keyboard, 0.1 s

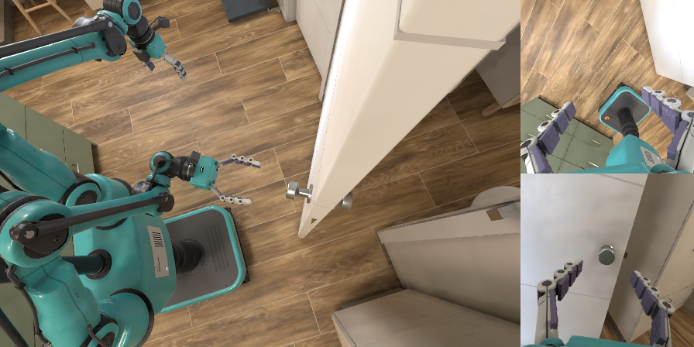R -98 691 175, 97 0 -23, -23 0 -97, 90. L -389 734 568, 0 100 0, 92 0 -39, 116. Camera 1713, -11 96 28, 99 11 0

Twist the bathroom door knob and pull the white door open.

-
